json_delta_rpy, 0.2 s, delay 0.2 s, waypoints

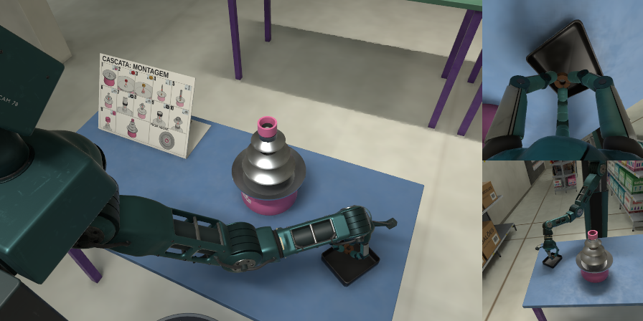R 455 -406 782, -1 0 -100, -100 9 1, 22, tips 0 -19 152, 16 9 151, -17 10 152. Camera -120 -413 1781, 57 32 -75, 42 -91 -7

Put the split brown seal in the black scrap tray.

{"arm": {"position": {"x": -2.1, "y": -2.5, "z": -35.1}, "grip": 0.05, "thumb": {"thumb_x": 0.0, "thumb_y": 8.2, "thumb_z": -3.2}, "index": {"index_x": -6.1, "index_y": -5.1, "index_z": -3.0}, "middle": {"middle_x": 9.0, "middle_y": -9.0, "middle_z": -4.7}}}
